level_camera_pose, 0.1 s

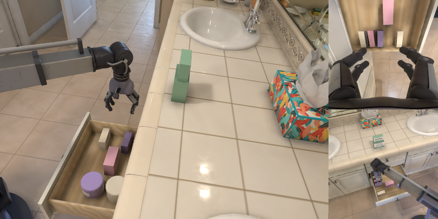R -110 668 725, 0 100 0, -99 0 10, 74, tips 18 -45 146, 18 45 147, -18 45 147, -18 -45 146. Camera 930, 7 67 74, 100 -10 0
R472667431500600500401500510074t500500500i500500500m500500500r500500500

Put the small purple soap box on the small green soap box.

R472674431500600500401500510074t500499500
